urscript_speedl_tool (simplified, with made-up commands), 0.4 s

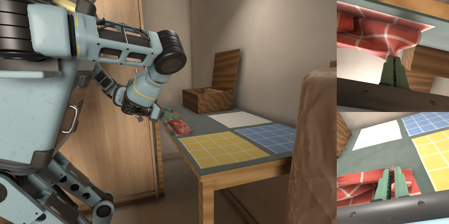R 21 218 775, 90 38 22, 24 0 -97, 8. L -12 218 909, 90 38 22, -23 0 97, 2. Base. Camera 1073, -1 24 97, 100 6 0

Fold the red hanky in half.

right: speedl(in_tool([-0.071, 0.001, 0.007, 0.00, 0.00, 0.00]), a=5)
right: rq_move(245)
left: speedl(in_tool([0.072, 0.000, 0.003, 0.00, 0.00, 0.00]), a=5)
left: rq_move(255)
set_base([0.000, 0.000, 0.000])
